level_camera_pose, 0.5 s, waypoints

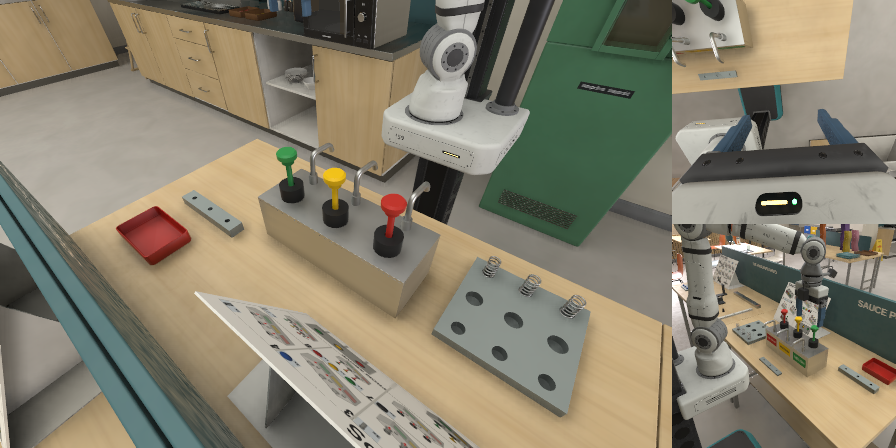R -107 122 828, 0 100 0, -78 0 63, 95. Base. Camera 556, -1 70 72, 100 2 0
R473531457500600500422500563095 B500500500

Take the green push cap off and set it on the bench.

R473544410500600500422500563076
